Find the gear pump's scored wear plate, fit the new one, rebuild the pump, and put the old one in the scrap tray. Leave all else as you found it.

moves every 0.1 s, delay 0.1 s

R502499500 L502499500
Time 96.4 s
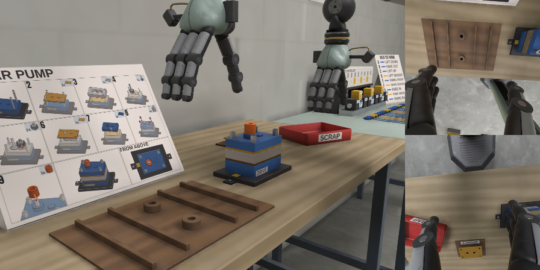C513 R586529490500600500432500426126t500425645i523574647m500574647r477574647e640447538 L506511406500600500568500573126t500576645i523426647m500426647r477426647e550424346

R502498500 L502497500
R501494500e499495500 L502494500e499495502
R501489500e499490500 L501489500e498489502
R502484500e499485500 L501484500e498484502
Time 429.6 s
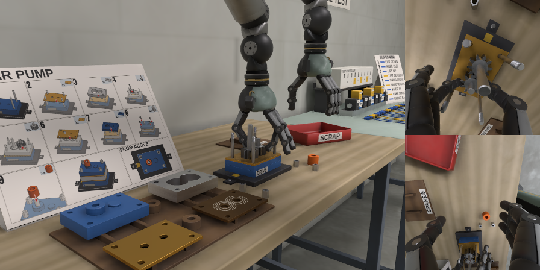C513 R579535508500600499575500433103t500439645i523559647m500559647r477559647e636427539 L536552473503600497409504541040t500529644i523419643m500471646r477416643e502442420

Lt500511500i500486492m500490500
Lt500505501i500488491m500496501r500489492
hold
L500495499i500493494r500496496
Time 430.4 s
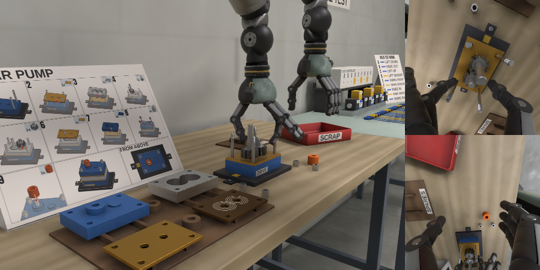C513 R579535508500600499575500433103t500439645i523559647m500559647r477559647e636427539 L535544473503600498409503541058t500539645i523398630m500463647r477397629e500437418

L502468498
L499472496500501500500e495481498
L495478493
L490485488500502500500
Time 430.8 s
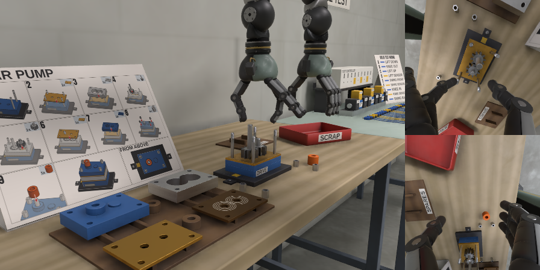C513 R580535508500600499575500433103t500439645i523559647m500559647r477559647e637427539 L535533472503600498409503542058t500539645i523398629m500463647r477398630e498431417

L485492485500503500500
L479498480500504500500
L475498476500505501500
L471498472501506501500
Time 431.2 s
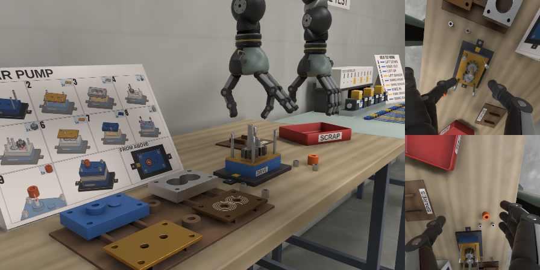C513 R579535508500600499575500433103t500439645i523559647m500559647r477559647e637427539 L526530464502600498412503547058t500539645i523398629m500463647r477399630e491427408

L467498469501507500500
L464498466500507500500e483490463
L465499466500507501500
L465501466501507501500
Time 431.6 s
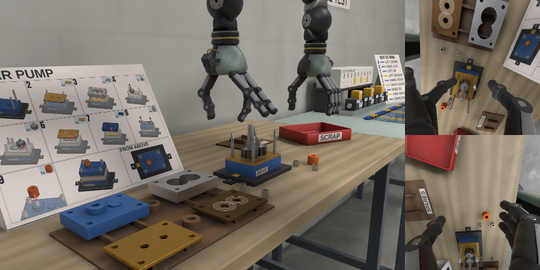C513 R579534508500600499575500433103t500439645i523559647m500559647r477559647e637427539 L511530450501600499417501556058t500539645i523398629m500463647r477399630e483423391

L466502468501506501500
L469504471500506501500
L473509473500506500500
L479517478500505500500
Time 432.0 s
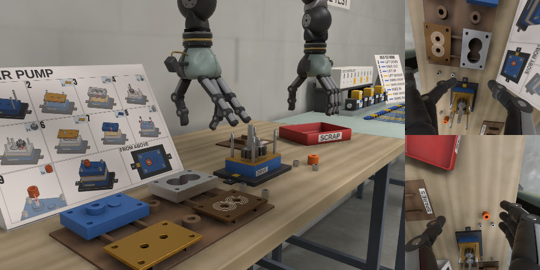C513 R579534508500600499575500433103t500439645i523559647m500559647r477559647e637427539 L497532438500600500423501564058t500539645i523398629m500463647r477399630e480423375

L484525483500503501500
L489528489500502501500
L494525494e501513504
L498521496e501510505
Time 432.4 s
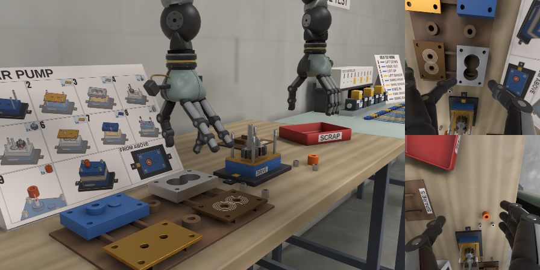C513 R579534508500600499575500433103t500439645i523559647m500559647r477559647e636427539 L491544432500600499426500567058t500539645i523398629m500463647r477399630e479429372

L500516497e501508505
L501511498
L501507499
L501505498
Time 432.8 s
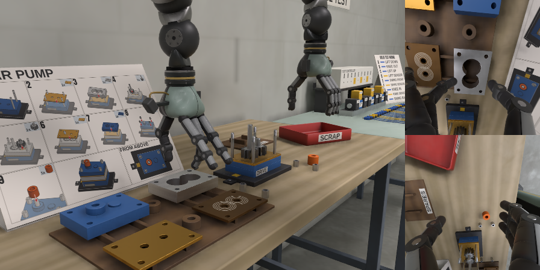C513 R579534508500600499575500433103t500439645i523559647m500559647r477559647e637427539 L491550432500600499426500567058t500539645i523398629m500463647r477399630e480432374

L500503499
L500501499
L501500499
hold
hold
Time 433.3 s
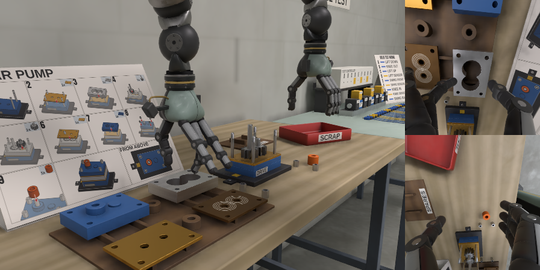C513 R579534508500600499575500433103t500439645i523559647m500559647r477559647e636427539 L491551432500600500426500567058t500539645i523398629m500463647r477399630e480432374

hold
hold
hold
L501499500
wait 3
Lt500502501i500501501m500498501r500500499
Lt500511503i500507506m500489502r500506505
Lt500521503i500518512m500481502r500513509
Lt500530500i500524514m500471500r500518511
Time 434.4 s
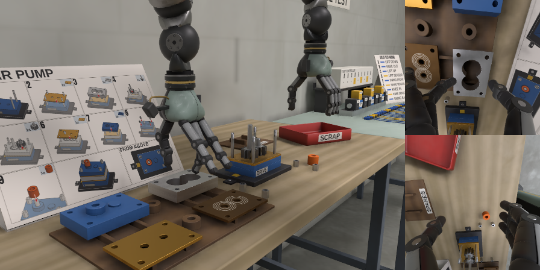C513 R579534508500600499575500433103t500439645i523559647m500559647r477559647e636427539 L491551432500600500426500567071t500544647i523402633m500456648r477404635e480432374

Lt500527497i500521511m500473498r500515508
Lm500483497r500507503
Lt500510497
hold
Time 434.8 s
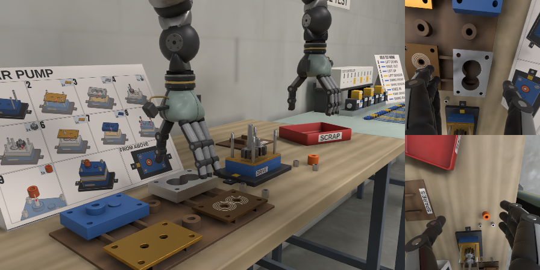C513 R579534508500600499575500433103t500439645i523559647m500559647r477559647e636427539 L491551432500600500426500567126t500572646i523425646m500428647r477425648e480432374

Lr500496497
L502503499500501500500t500497499i500505500m500503500r500504498
L504508498t500493500i500508500m500507500r500507498
L504513497t500490500i500510500m500510500r500510498
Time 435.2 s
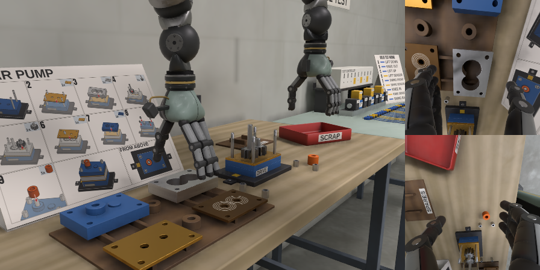C513 R579534508500600499575500433103t500439645i523559647m500559647r477559647e636427539 L492552432500600500426500567126t500573645i523429647m500429647r477429649e480433374

L502516498t500490500i500506500m500510500r500507498
L501514499i500505500m500504500r500502499
L501510500t500499500i500504500m500503500r500503500
L501507500t500500499r500503500
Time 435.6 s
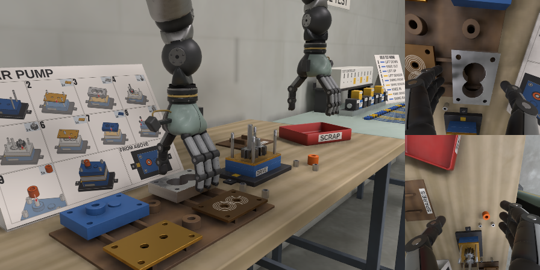C513 R579534508500600499575500433103t500439645i523559647m500559647r477559647e636427539 L492558431500600499426500567106t500563645i523438647m500439647r477438647e481437376

L501506499t500499500
L501503498i500502500m500502500r500501500
L501501499t500490502i500507501m500506501r500505501
L501501499t500499500i500501500m500500499r500500499
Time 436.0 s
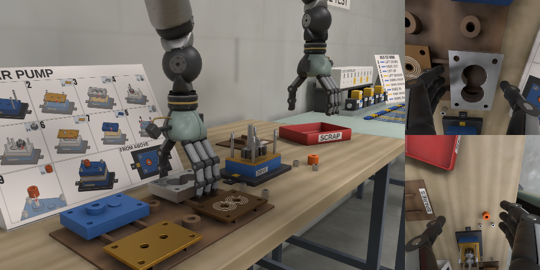C513 R579534508500600499575500433103t500439645i523559647m500559647r477559647e636427539 L493560431500600499426500567104t500562645i523441647m500441647r477440647e481439376

Li500498500m500499500r500499500
Lt500503499
Li500498500r500499500
hold
Lt500496500i500503500m500503500r500503500
Lt500494500i500504500m500504500r500504500
Li500504500m500504500r500505500
Li500504500m500505500r500505500
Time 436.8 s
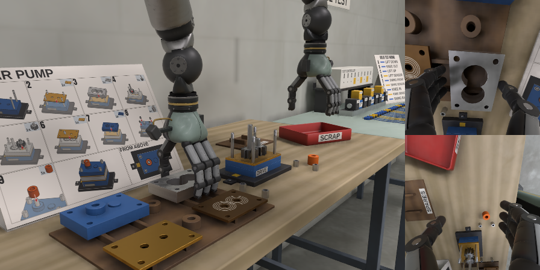C513 R579534508500600499575500433103t500439645i523559647m500559647r477559647e636427539 L493561431500600499426500567093t500556645i523445647m500445647r477445647e481439376

Li500504500m500505500r500505500
Lt500498500i500504500m500505500r500505500
Lt500497500i500505500m500505500r500505500
Lt500497500i500505500m500505500r500505500
Lt500496500i500505500m500505500r500505500
Lt500496500i500505500m500505500r500505500
Lt500496500i500505500m500505500r500505500
Lt500501500i500505500m500499500r500499500
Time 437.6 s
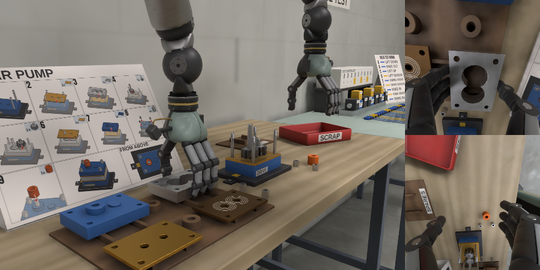C513 R579534508500600499575500433103t500439645i523559647m500559647r477559647e636427539 L493561431500600500426500567081t500552645i523454647m500454647r477454647e481439376

Lt500493500i500503500m500503500r500503500
Lt500479499i500509500m500510500r500510500
Lt500466496i500515499m500517499r500517499
Lt500465494i500518498m500518498r500519498
Lt500463494i500520498m500521498r500521498
L501495499
L501488499
L501478500
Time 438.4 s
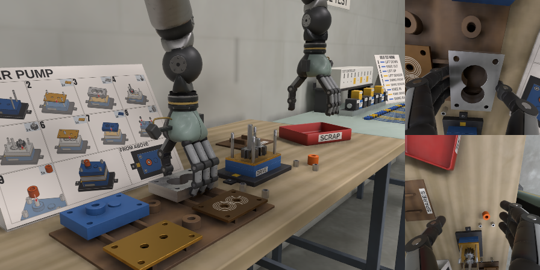C513 R579535508500600499575500433103t500439645i523559647m500559647r477559647e636427539 L493560431500600499426500567078t500550645i523455647m500455647r477455647e481439376

L501469500
L502462501
L503458503e498477497
L508459507500501500500e499477503
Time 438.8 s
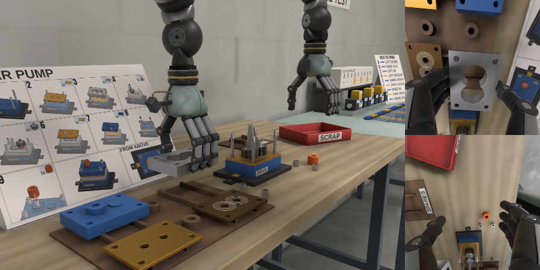C513 R579534508500600499575500433103t500439645i523559647m500559647r477559647e636427539 L493544432500600500426500567078t500550645i523455647m500455647r477455647e479429372

L514462512e500478508
L522468517500500500500
L528475523
L533483528
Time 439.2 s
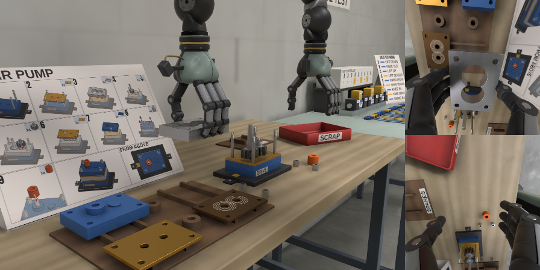C513 R579534508500600499575500433103t500439645i523559647m500559647r477559647e636427539 L501530439500600500426500568078t500550645i523455647m500455647r477455647e480422378

L535491530
L536496531
L537498533e515503544
L536499533e518503544
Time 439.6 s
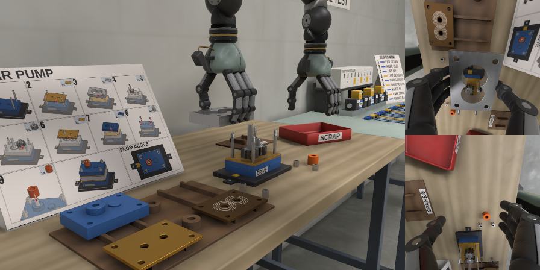C513 R579535508500600499575500433103t500439645i523559647m500559647r477559647e636427539 L517528454500600500426500568078t500550645i523455647m500455647r477455647e485423396

L533499532e518503540
L529499527
L524498520
L518501514
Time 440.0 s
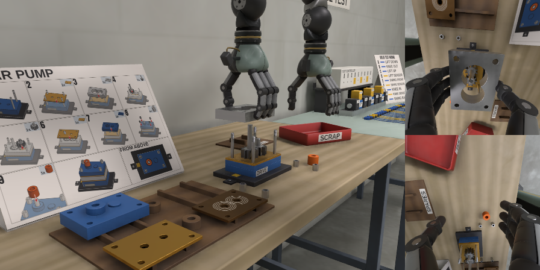C513 R580535509500600499575500433103t500439645i523559647m500559647r477559647e637427539 L530529466500600499426500568078t500550645i523455647m500455647r477455647e493424411

L512504510
L508508505
L503509501
L501509499
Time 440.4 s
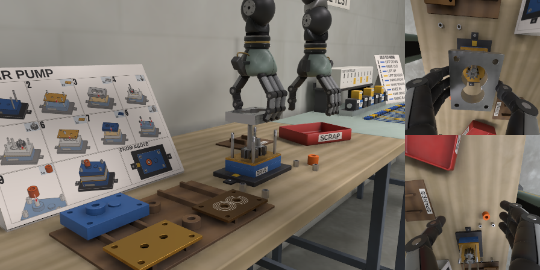C513 R579535508500600499575500433103t500439645i523559647m500559647r477559647e636427539 L534533470500600500426500568078t500550645i523455647m500455647r477455647e496428415

L500506499501499500500
L501503499
L501500498
L501499498
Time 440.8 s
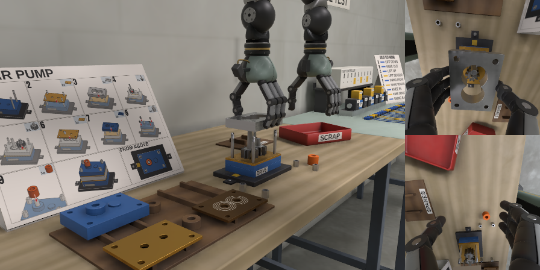C513 R579535508500600499575500433103t500439645i523559647m500559647r477559647e637427539 L534535470500600500426500567078t500550645i523455647m500455647r477455647e496429416

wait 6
L500498498
hold
L500498497
hold
hold
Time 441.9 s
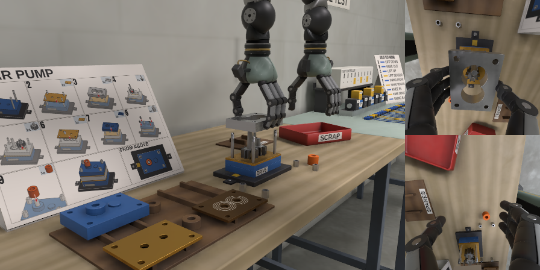C513 R579535508500600499575500433103t500439645i523559647m500559647r477559647e637427539 L534535469500600500426500567078t500550645i523455647m500455647r477455647e496429415

L500498499
L500499499
L500502499
L500506499
L500507499
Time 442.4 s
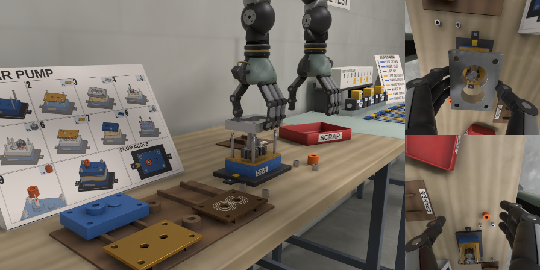C513 R579535508500600499575500433103t500439645i523559647m500559647r477559647e637427539 L534536470500600500426500567078t500550645i523455647m500455647r477455647e496430415

L500505499
L501503499500500500500
L501502499
hold
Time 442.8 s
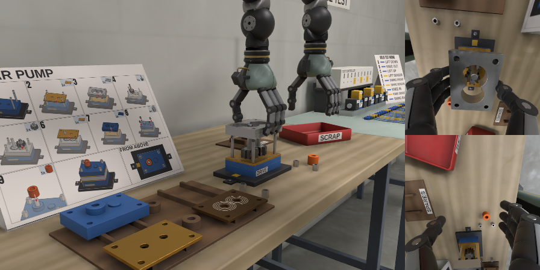C513 R579535508500600499575500433103t500439645i523559647m500559647r477559647e637427539 L534539470500600500426500567078t500550645i523455647m500455647r477455647e497432416

L500499499
hold
hold
L501498498
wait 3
L500503499
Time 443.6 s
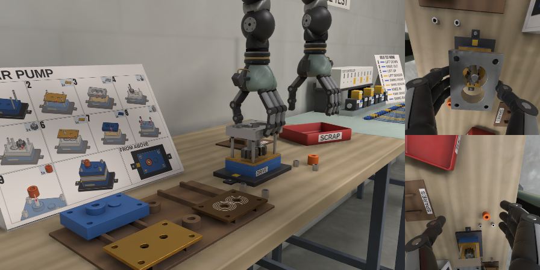C513 R579535508500600499575500433103t500439645i523559647m500559647r477559647e637427539 L534540470500600500426500567078t500550645i523455647m500455647r477455647e497432416

L501509499
L501513498
L501513499
L500512499
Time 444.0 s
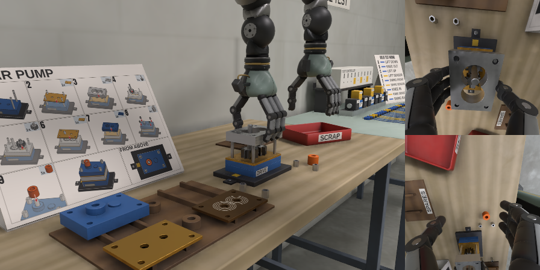C513 R579535508500600499575500433103t500439645i523559647m500559647r477559647e637427539 L534544470500600500426500567078t500550645i523455647m500455647r477455647e498435417

L499509499
L500505499
L500502499
L500503498
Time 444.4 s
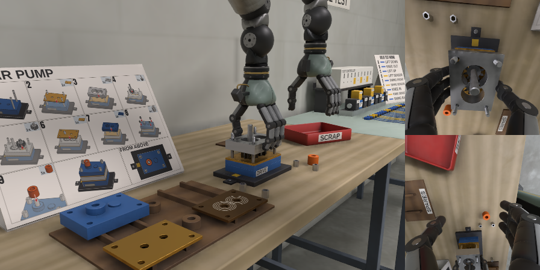C513 R579534508500600499575500433103t500439645i523559647m500559647r477559647e637427539 L534548470500600500426500567078t500550645i523455647m500455647r477455647e498438417

L501504498
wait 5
L501503499
hold
L500503499
